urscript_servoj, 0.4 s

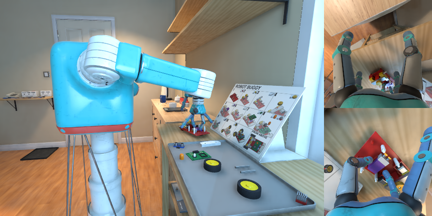R joints 80 11 -72 65 77 -85 -32, 484 28 852, 1 2 -100, -18 98 2, 36, tips 0 -25 123, 99 0 106, 0 25 123, -98 0 107. L joints 76 49 -70 77 -92 87 58, 551 258 913, 0 0 -100, 96 27 0, 126, tips 0 73 123, 72 0 123, 0 -73 123, -72 0 123. Torso joints 430. Base. Camera 63 -761 1111, 27 95 -17, 96 -27 -1
servoj([1.3922, 0.1903, -1.2529, 1.1333, 1.3463, -1.4844, -0.5577]) # right
rq_move(181) # right
set_thumb([0.000, -0.025, 0.123]) # right
set_index([0.099, 0.000, 0.106]) # right
set_middle([0.000, 0.025, 0.123]) # right
set_ring([-0.098, 0.000, 0.107]) # right
servoj([1.3336, 0.8621, -1.2136, 1.3442, -1.6139, 1.5207, 1.0176]) # left
rq_move(0) # left
set_thumb([0.000, 0.073, 0.123]) # left
set_index([0.072, 0.000, 0.123]) # left
set_middle([0.000, -0.073, 0.123]) # left
set_ring([-0.072, 0.000, 0.123]) # left
set_torso([0.430])
set_base([0.000, 0.000, 0.0000])

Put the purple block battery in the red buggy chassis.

servoj([1.4028, 0.1966, -1.2434, 1.1419, 1.3540, -1.4976, -0.5548]) # right
set_ring([-0.098, 0.000, 0.106]) # right
set_ring([-0.073, 0.000, 0.123]) # left
set_base([0.000, 0.000, 0.0004])
